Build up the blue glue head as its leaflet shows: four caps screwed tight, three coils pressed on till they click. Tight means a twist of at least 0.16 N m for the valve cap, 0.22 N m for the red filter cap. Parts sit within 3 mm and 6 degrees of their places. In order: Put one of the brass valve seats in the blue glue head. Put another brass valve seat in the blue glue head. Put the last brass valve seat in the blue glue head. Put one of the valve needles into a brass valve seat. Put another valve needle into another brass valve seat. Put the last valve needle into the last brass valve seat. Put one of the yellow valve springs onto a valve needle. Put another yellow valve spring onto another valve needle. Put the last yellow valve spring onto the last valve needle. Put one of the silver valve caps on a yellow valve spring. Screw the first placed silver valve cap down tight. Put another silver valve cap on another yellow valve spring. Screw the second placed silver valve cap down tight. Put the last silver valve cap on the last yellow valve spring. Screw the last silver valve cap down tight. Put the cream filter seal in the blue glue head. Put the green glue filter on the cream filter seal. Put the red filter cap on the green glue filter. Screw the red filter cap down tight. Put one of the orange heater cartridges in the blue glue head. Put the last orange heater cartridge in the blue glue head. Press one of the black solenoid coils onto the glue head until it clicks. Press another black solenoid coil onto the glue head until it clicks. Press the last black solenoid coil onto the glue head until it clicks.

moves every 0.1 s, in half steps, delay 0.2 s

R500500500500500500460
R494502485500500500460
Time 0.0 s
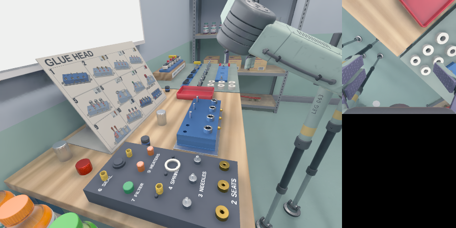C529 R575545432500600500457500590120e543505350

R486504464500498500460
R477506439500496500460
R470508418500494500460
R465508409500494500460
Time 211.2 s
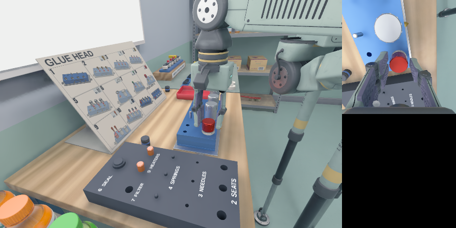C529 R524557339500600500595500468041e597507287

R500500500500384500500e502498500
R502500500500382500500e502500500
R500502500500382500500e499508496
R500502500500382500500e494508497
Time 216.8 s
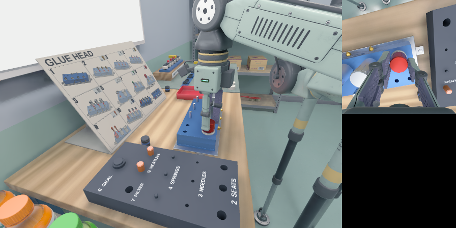C529 R524558339500600500447500415038e589525282

R500502502500480500500
R502500500500436500500e517468506
R502500500500398500500e529444512
R500500500500384500500e533438514
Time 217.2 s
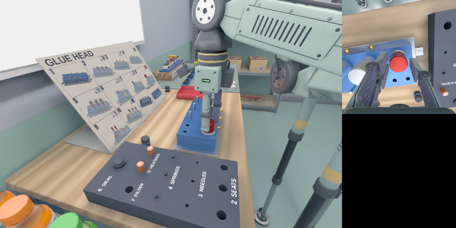C529 R524558339500600500467500406041e590522283

R500500500500382500500e532436518
R500500500500384500500e522454515
R502500500500380500500e513474510
R502500502500384500500e504494502
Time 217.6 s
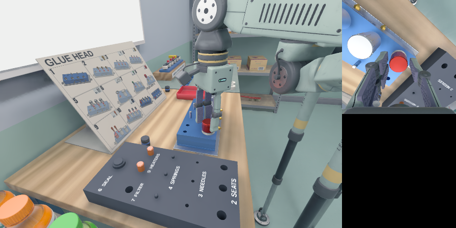C529 R524558339500600500553499415041e596509287

R500500502500386500500e498502500
R500500502500384502500e498508498
R500498500500380500500e502498500
R500500500500380500500e500500500
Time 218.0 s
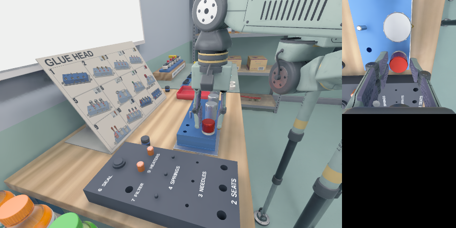C529 R524558339500600500599500487041e597508287

R500500500500382500500e498504498
R500500502500384500500e502496500
R500500500500384500500e500496502
R500500500500382500500e496506498
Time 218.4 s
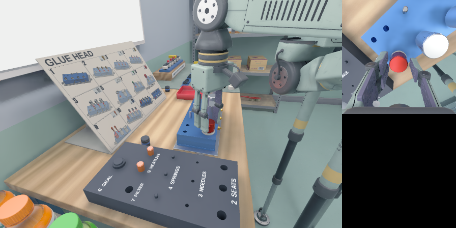C529 R524558340500600500571500570041e597508287

R498498502500380500500e496506498
R498500500500384500500e502494502
R500500500500386500500e502498500
R500500500500382500500e494508497
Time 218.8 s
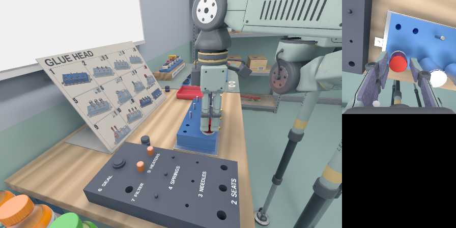C529 R524558340500600500490500600041e597508287

R498500500500384500500e496508498
R498500500500380500500e500496502
R500500500500382500500e502494502
R500500498500384500500e502502498
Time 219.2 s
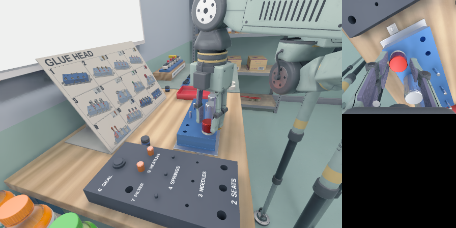C529 R524558340500600500416500554041e596508287

R500500498500380500500e499510496
R500500500500382500500e502500500
R500500500500404500482e506490503
R500500498500448500500
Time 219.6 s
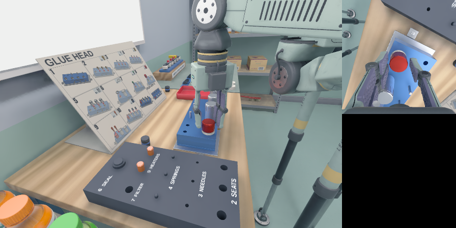C529 R524558339500600500405500468041e596508287

hold
hold
hold
hold
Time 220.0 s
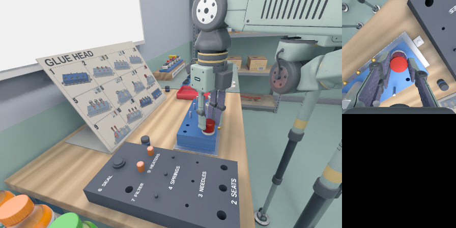C529 R524558339500600500415500447032e597507287

R500500502500518500500
R500500502500564500500
R498500502500602500500
R498500502500616500500e483536488
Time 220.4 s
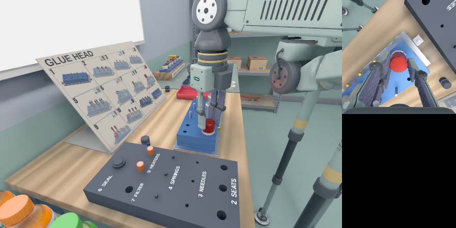C529 R524558339500600500406500467032e595511286

R500500502502618500500e496512498
R500500502502618500500e498508498
R500500502500618500500e500498500
R500500502500618500500e500498500
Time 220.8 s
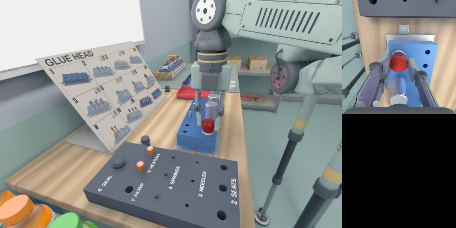C529 R524558339500600500414500552032e593516284

R502500500500618500500e500506498
R502500500500616500500e502500500
R502500500500618500500e506494501
R502500502500618500500e500500500
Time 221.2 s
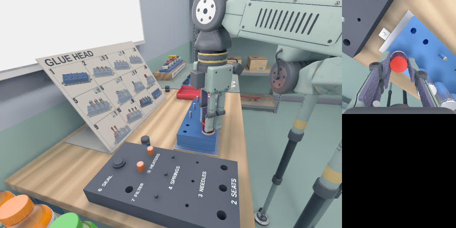C529 R524558339500600500487500599032e593516284

R502500502500618500500e500504498
R502500500500618500500e502500500
R502500500500616500500e502500500
R502500500500616500500e498504500
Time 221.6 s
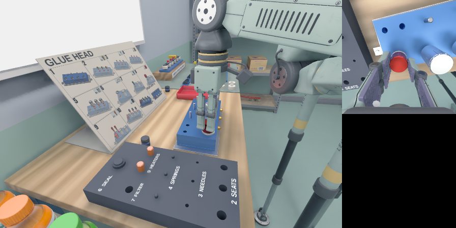C529 R524558339500600500570500572032e593516284

R502500500500618500500e502498500
R502500500500616500500e502496502
R502500500500618500500e498504500
R500500500500618500500e500500500
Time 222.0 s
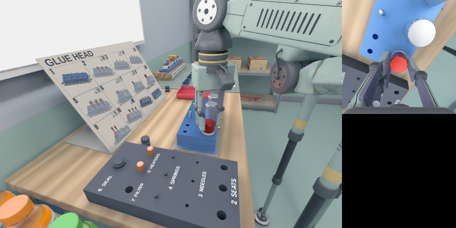C529 R524558339500600500600500491032e593516284

R500500500500620500500e502494502
R500500500500618500500e498502500
R500498500500616500500e498502500
R500498500500618500500e500496502
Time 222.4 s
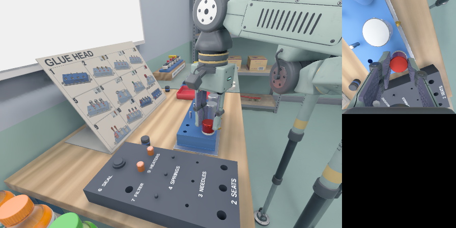C529 R524558339500600500555500416032e593517284

R500498500500616500500e490512499
R500498500500618500500e479538491
R500498500500598500500
R500498500500552500500
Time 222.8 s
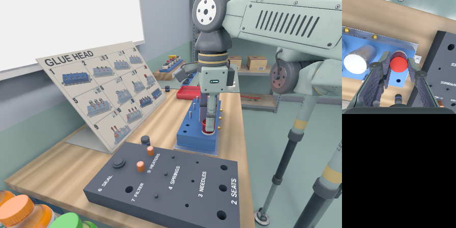C529 R524558339500600500468500405032e591520283

hold
R500498500500502500500
hold
R500498500500500500515
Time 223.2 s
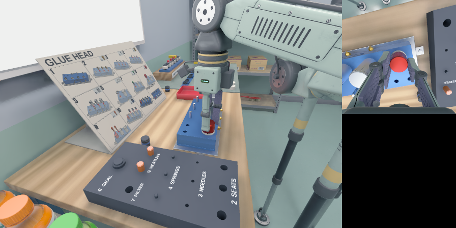C529 R524558339500600500447500415032e589525282

R500498500500500500509
hold
hold
R500500500500482500500e508484503
R500500500500440500500e521462507
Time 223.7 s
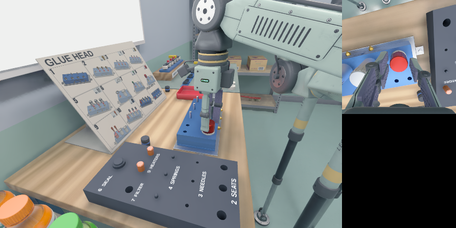C529 R524558339500600500447500415041e589524283

R502500500500406500500e529450510
R502500500500392500500e531444514
R500500500500394500500e528444516
R500500500500394500500
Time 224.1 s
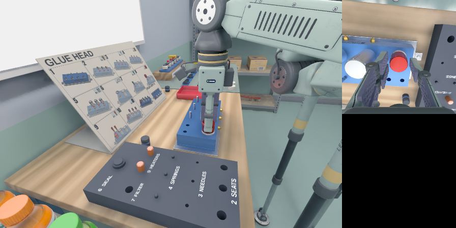C529 R524558339500600500496500400041e594514285

R500500500500392500500e513476508
R502500500500392502500e504504499
R502498500500394502500e504500500
R500500502500392500500e502496500
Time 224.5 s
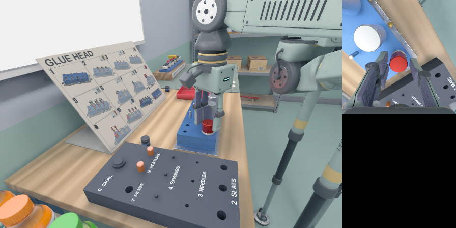C529 R524558339500600500570499429041e597508287

R500500502500392500500e496504498
R500500500500394500500e502498500
R500500500500408500482e500504498
R500500500500450500500
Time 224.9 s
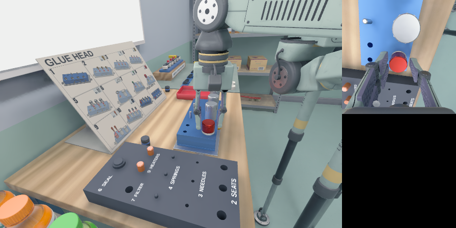C529 R524558340500600500600500503041e597508287

hold
hold
hold
hold
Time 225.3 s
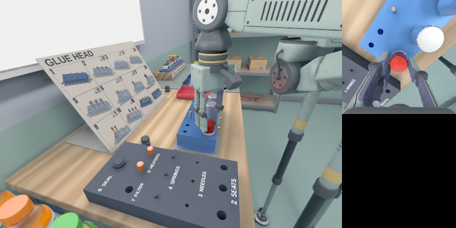C529 R524558339500600500594500535033e597508287

R502500500500516500500
R502500500500556500500
R502500500500588500500e478550483
R502500500500600500500e491522493
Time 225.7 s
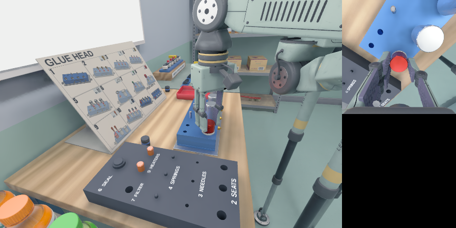C529 R524558339500600500597500526032e595512285

R502500500500600500500e498508498
R502500500500598500500e500504500
R502500498500600500500e496512498
R502500498500600498500e498506498
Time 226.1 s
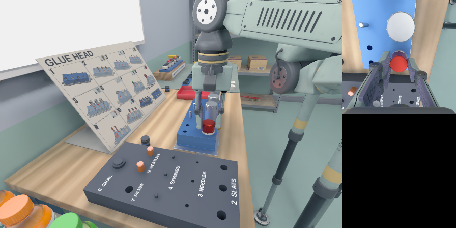C529 R524558339500600500589500454032e594516284

R500500498500598498500e502496500
R500500498500600500500e500502500
R500500498500590500500e504494500
R504500500500570500500e504492502
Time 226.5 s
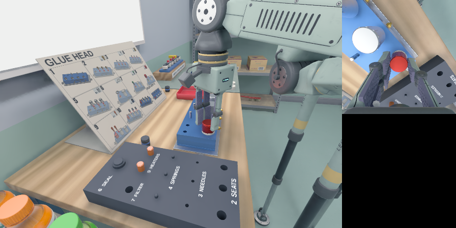C529 R524558339500600500533500406033e593517284

R502500498498544500500
R500500500498520500500
hold
hold
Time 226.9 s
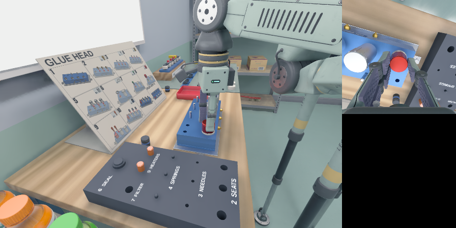C529 R524558339500600500491500400032e593516284

R502500498502502500514
R502500498502502500509
hold
hold
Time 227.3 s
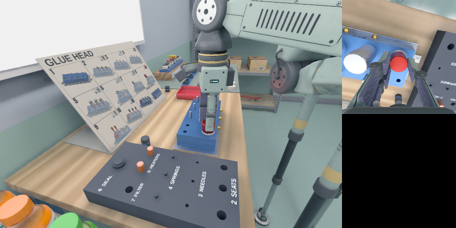C529 R524558339500600500489500401035e594517284

R498494500
R494476499e495484505
R479466493498498500488e485474508
R448474481500494500500e465480510
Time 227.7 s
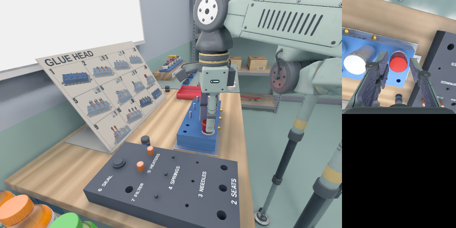C529 R524557339500600500489500401041e593515284

R423490470500490500500e450488510
R414502465500488500500e444494511
R414508465500488500500e444500509
R412512463500488500500e444502511
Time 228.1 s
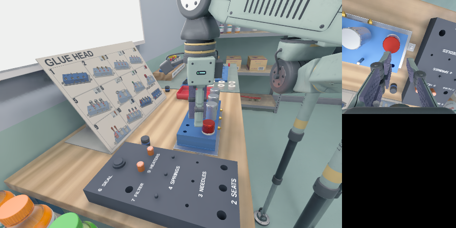C529 R512552334500600500494500400029e584512287

R416514463498488502500e448504512
R427516471498490502500e454508510
R442518479500492502500e463508509
R462520485
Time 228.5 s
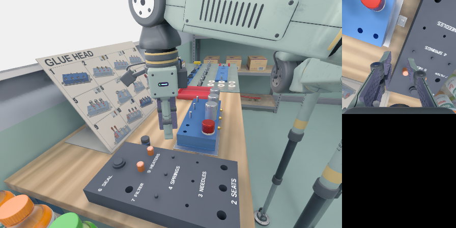C529 R493555327501600500503500400029e571513289

R477520489498498502500
R491514495498498502500
hold
hold
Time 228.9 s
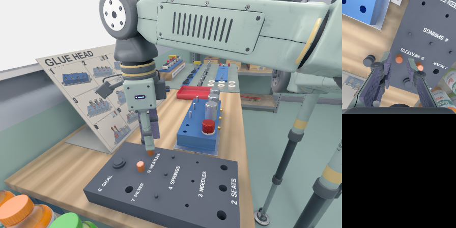C529 R486559324501600500507500400029e567515290

hold
R500512502
R500524502
R500524500
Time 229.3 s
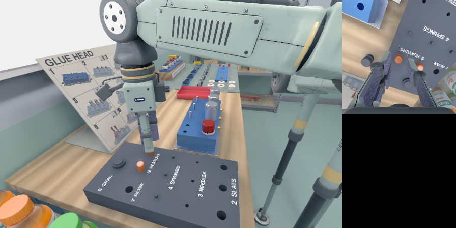C529 R486559324500600500507500400029e568516290

R500518500
R500510500
R500506500
hold
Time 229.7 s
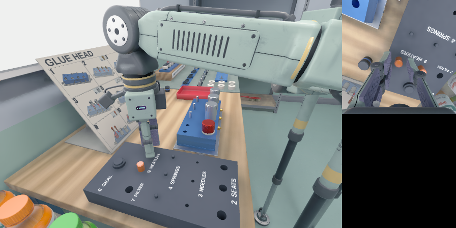C529 R486564324500600500507500400029e568518289

hold
R500500500500500500478
hold
hold
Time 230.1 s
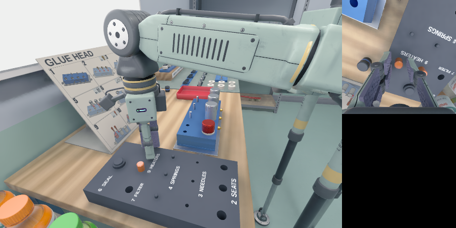C529 R486565324500600500507500400029e568518289

hold
hold
hold
hold
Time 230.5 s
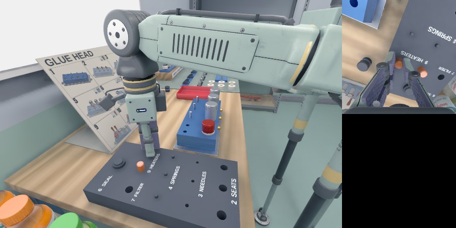C529 R486565324500600500507500400014e568518289

hold
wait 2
R500474500e501482504
R500446502e503468508
R502420502e498460514
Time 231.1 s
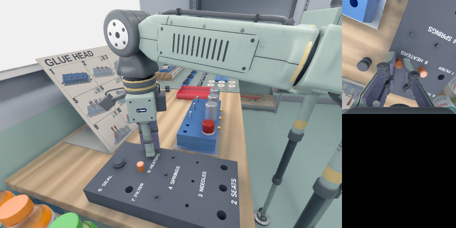C529 R486564324500600500507500400014e568517289

R507412507e500458516
R534438534500506500500e513468508
R561476562500510500500e529484495
R575500576500512500500e533492492
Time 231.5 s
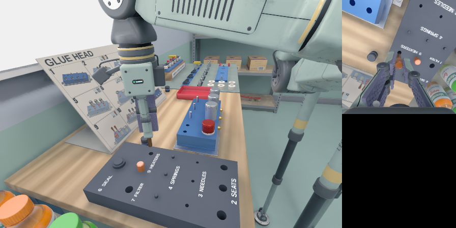C529 R487547325500600500506500400014e569509292

R576512574502510498500e529498492
R570516567502510498500e523502493
R561518558502510498500e515506494
R541522541e506506497
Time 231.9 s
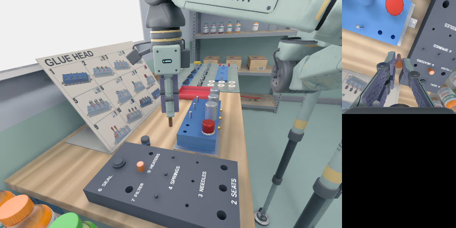C529 R503547341499600499498499400014e576507290

R525522527502502498500
R511516511
R503508504
R500504500
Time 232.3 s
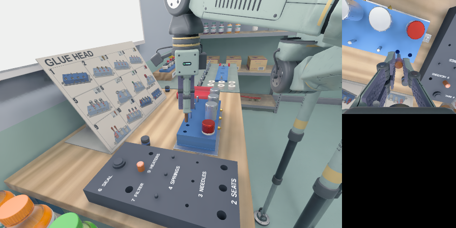C529 R511551349500600500494500400014e577509289

hold
hold
hold
hold
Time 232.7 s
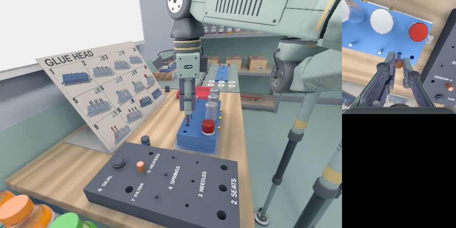C529 R511552349500600500494500400014e577509289

R500504498
R500510498
R500512498
R500510500
R500510500
R500512500
